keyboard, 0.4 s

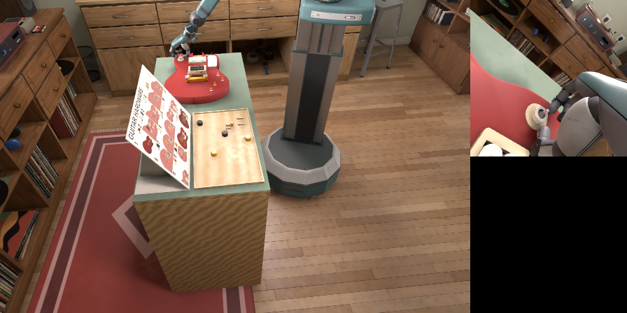R -309 824 1534, 0 100 5, -100 0 6, 12, tips 17 28 107, 18 66 108, 7 44 74. Base. Camera 1728, -2 72 69, 100 2 0

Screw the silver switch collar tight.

> a2 f1 s7 x1
